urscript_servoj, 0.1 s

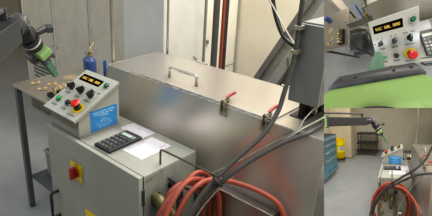R joints -92 374 -20 -59 50, 91 1026 1184, 27 52 -81, 76 -63 -15, 0. Torso joints 892. Camera 502 -502 1687, 0 92 -39, 100 1 1
servoj([-1.6020, 0.374, -0.3409, -1.0379, 0.8690])
rq_move(255)
set_torso([0.892])

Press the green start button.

set_torso([0.886])
